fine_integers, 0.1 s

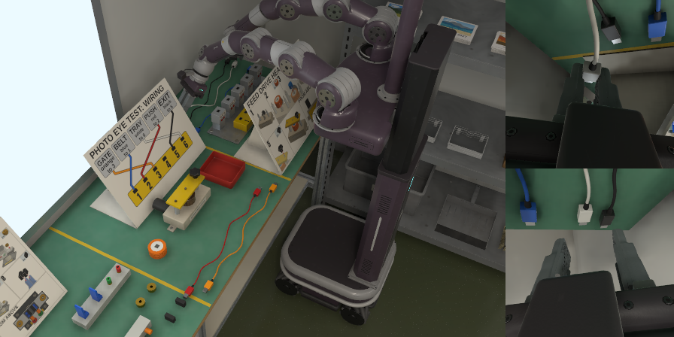R 642 -220 73, 29 -50 -82, 90 44 5, 50. L 650 160 80, 27 50 -82, -87 50 2, 17. Base. Camera -299 1451 1456, 31 -61 -73, -89 -46 1
64230,-21999,7341,13746,21712,-3767,5020,65044,15997,7974,-12918,22466,4235,1699,0,0,0

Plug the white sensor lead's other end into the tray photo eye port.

64352,-23108,7276,13122,21725,-4447,5020,65039,16026,7968,-12921,22468,4238,19,-7,2,1
